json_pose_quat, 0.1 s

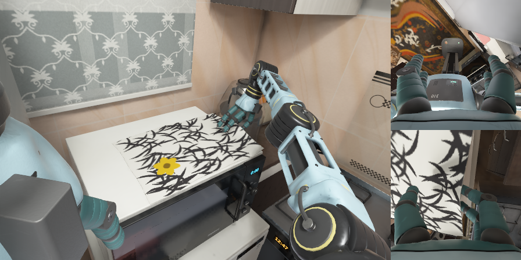R 188 -789 24, 28 11 -95, -67 -69 -27, 68, tips 19 -73 128, 19 11 131, -19 11 131, -19 -82 123. L 343 -64 282, 0 0 -100, 0 -100 0, 112, tips 19 66 131, 19 -66 131, -19 -66 131, -19 66 131. Camera 254 -27 458, 10 -85 -53, -98 -16 7
{"right": {"position": [0.188, -0.789, 0.024], "rotation": [0.105, -0.914, 0.378, -0.108], "gripper": 0.068, "thumb": [0.019, -0.073, 0.128], "index": [0.019, 0.011, 0.131], "middle": [-0.019, 0.011, 0.131], "ring": [-0.019, -0.082, 0.123]}, "left": {"position": [0.343, -0.064, 0.282], "rotation": [0.000, -1.000, -0.001, 0.001], "gripper": 0.112, "thumb": [0.019, 0.066, 0.131], "index": [0.019, -0.066, 0.131], "middle": [-0.019, -0.066, 0.131], "ring": [-0.019, 0.066, 0.131]}}

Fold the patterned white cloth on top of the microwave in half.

{"right": {"position": [0.188, -0.789, 0.023], "gripper": 0.043, "thumb": [0.019, -0.042, 0.137], "ring": [-0.019, -0.066, 0.132]}}
